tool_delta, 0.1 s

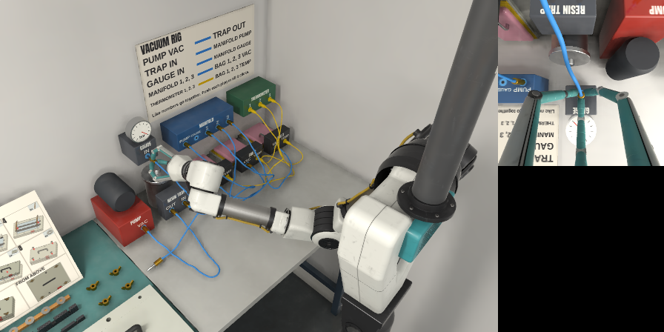R -303 877 1070, -65 37 66, -75 -47 -47, 9, tips 0 -11 197, 9 6 198, -9 5 197. Base. Camera 1101, 0 64 77, 100 0 0

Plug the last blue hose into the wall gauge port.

R500500502500500500521t500524490i468481482m531482483
